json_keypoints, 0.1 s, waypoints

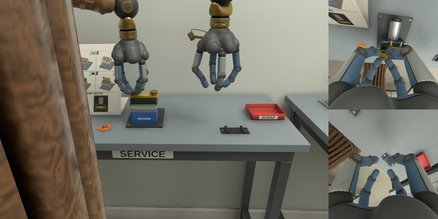R 561 -461 178, 0 0 -100, -6 -100 0, 44, tips 0 -32 179, 32 0 179, 0 32 179, -32 0 179. L 646 -177 139, 0 0 -100, 69 -73 0, 22, tips 0 22 178, 21 0 178, 0 -20 177, -21 0 177. Base. Camera -231 -221 465, 90 -7 -43, -9 -100 -2
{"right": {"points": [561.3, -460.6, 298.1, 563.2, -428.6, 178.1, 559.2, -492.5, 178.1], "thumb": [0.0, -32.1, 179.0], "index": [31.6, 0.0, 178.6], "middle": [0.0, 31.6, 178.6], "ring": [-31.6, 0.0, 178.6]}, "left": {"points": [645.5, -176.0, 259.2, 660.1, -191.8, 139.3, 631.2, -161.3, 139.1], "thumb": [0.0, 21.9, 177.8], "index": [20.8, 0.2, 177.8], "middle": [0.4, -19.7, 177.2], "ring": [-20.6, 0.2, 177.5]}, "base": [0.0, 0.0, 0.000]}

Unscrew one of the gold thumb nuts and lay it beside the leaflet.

{"right": {"points": [561.6, -460.1, 297.6, 563.5, -428.3, 177.6, 559.5, -491.9, 177.6], "index": [32.0, 0.0, 178.7], "middle": [0.0, 32.0, 178.7], "ring": [-32.0, 0.0, 178.7]}, "left": {"points": [646.1, -176.8, 260.8, 658.5, -182.2, 140.8, 634.2, -171.8, 140.8], "thumb": [0.0, 5.9, 168.8], "index": [-2.7, 0.1, 163.8], "middle": [0.3, 1.8, 164.2], "ring": [0.9, 0.2, 164.5]}, "base": [-0.1, -0.4, 0.000]}
